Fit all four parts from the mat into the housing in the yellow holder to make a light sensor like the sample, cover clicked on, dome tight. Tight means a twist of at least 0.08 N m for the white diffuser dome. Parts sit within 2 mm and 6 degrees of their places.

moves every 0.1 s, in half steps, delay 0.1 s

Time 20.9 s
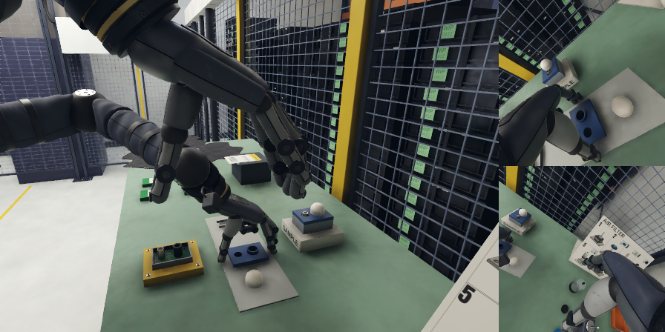C520 R492528312500600500597500524096t515488623i521606624m504606625r487607622l472604602e460515234 L497594378500600500405500469095t515509624i523398626m506398625r490460566l479461560e408527414

Li500504500
Lt500496500i500504500m500505500
Lt500494500m500505500
Lt500494500i501503500m500505500
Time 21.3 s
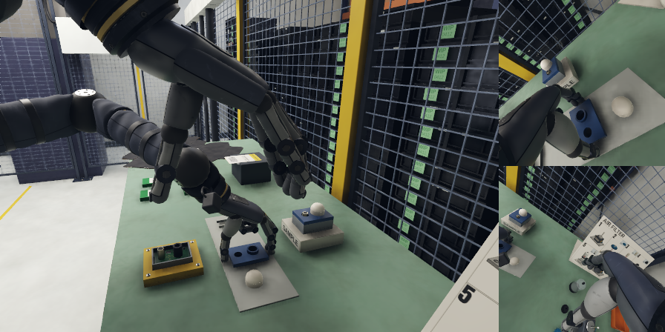C520 R492528312500600500597500524096t515488623i521606624m504606625r487607622l472604602e460515234 L497594378500600500405500469082t515501624i523404626m506404625r490460566l479461560e408527414

Lt500495500i501503500m500505500
Lt500495500i500503500m500505500
Lt500499500i500503500m500500499
Li500503500m500499500
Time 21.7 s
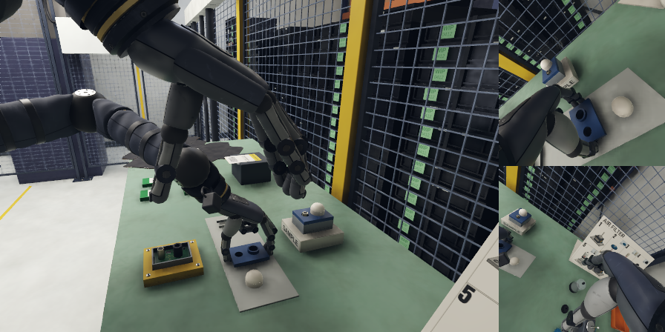C520 R492528312500600500597500524096t515488623i521606624m504606625r487607622l472604602e460515234 L497594378500600500405500469073t515497624i524407626m506408625r490460566l479461560e408527414

Li500503500
Lt501482500i499506501m500509500r500500499l500500499
Lt502463495i499515500m500518498r500500497l500500497
Lt504450488i498523499m499525495
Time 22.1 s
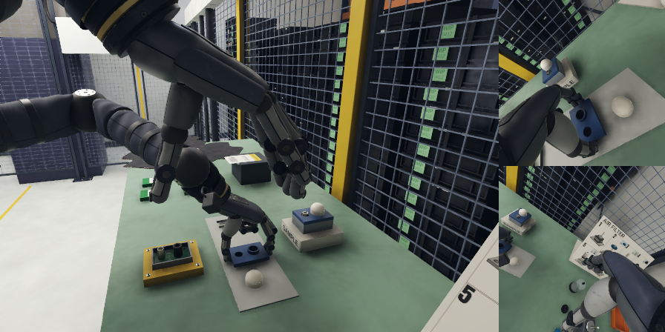C520 R492528312500600500597500524096t515488623i521606624m504606625r487607622l472604602e460515234 L497594378500600500405500469071t515495624i524408626m506409625r490460565l479461559e408527414

L500496500i498524498r500500497
L500480500t503452488i498526498m499526495r500500497l501500498
L496458501i499526498l501499498e491476504
L485444498r500500497l501499498e486470508
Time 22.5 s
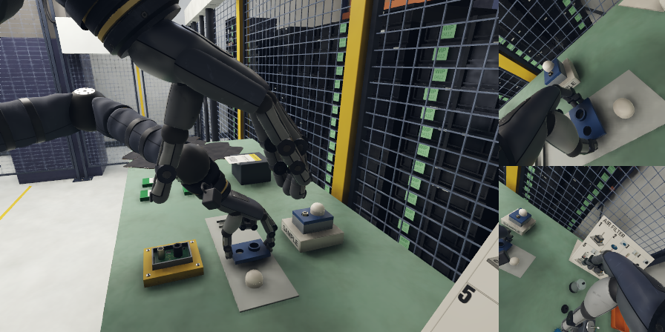C520 R492528312500600500597500524096t515488623i521606624m504606625r487607622l472604602e460515234 L497591378500600500405500469069t515493625i523409626m506409625r490460562l479461556e407526415

L468442496t503452487r500500497l500500498e477470514
L442456492e463472524
L417474491r500499497l500500498
L404488490
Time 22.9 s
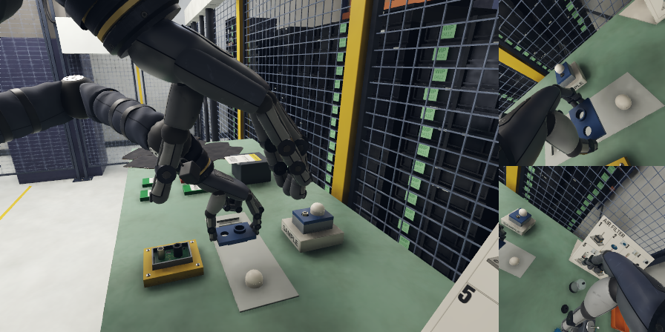C520 R492528312500600500597500524096t515488623i521606624m504606625r487607622l472604602e460515234 L487581377500600500405501469069t515493625i524409626m506409625r490460559l479460553e402520418

L402496488
L404502488m500526495r499499499l500499499e446498531
L412506488e453500525
L438514491e469506516
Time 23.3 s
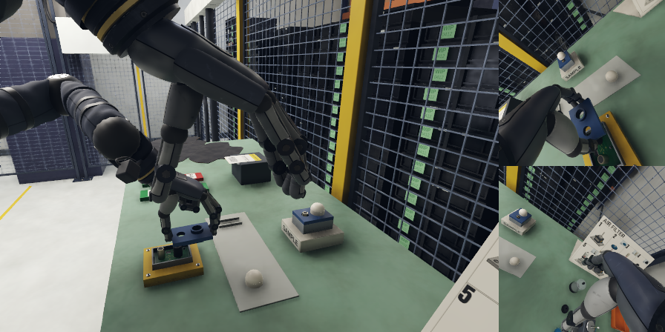C520 R492528312500600500597500524096t515488623i521606624m504606625r487607622l472604602e460515234 L466580374501600500405501469069t515493625i524409626m506409625r490459557l479459552e389519426

L466520496r500498499l500499499
L485516498
L494508500
hold
